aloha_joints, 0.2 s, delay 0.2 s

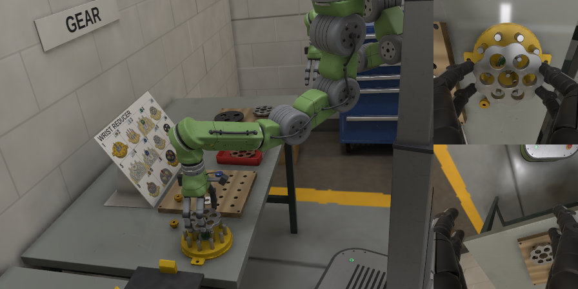R joints 31 -38 93 62 106 163 -14, 377 -371 144, 0 0 -100, 0 100 0, 126, tips 18 -74 147, 18 74 147, -18 74 147, -18 -74 147. L joints 59 3 57 49 126 140 -4, 327 601 70, 0 0 -100, -31 95 0, 87, tips 19 52 147, 18 -51 147, -18 -51 147, -18 52 147. Torso joints 767. Base. Camera -321 1328 761, 55 -71 -44, -82 -55 -14
[1.022, 0.051, 0.987, 0.856, 2.206, 2.435, -0.070, 0.69, 0.019, 0.052, 0.147, 0.018, -0.051, 0.147, -0.018, -0.051, 0.147, -0.018, 0.052, 0.147, 0.536, -0.656, 1.630, 1.085, 1.855, 2.853, -0.252, 1.00, 0.018, -0.074, 0.147, 0.018, 0.074, 0.147, -0.018, 0.074, 0.147, -0.018, -0.074, 0.147, 0.767, 0.000, 0.000, 0.000]

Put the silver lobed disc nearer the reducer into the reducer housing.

[1.021, 0.049, 0.970, 0.869, 2.222, 2.416, -0.056, 0.57, 0.018, 0.042, 0.147, 0.018, -0.030, 0.146, -0.018, -0.031, 0.146, -0.018, 0.029, 0.146, 0.536, -0.657, 1.630, 1.086, 1.855, 2.853, -0.252, 1.00, 0.018, -0.074, 0.147, 0.018, 0.074, 0.147, -0.018, 0.074, 0.147, -0.018, -0.074, 0.147, 0.767, 0.000, 0.000, 0.000]
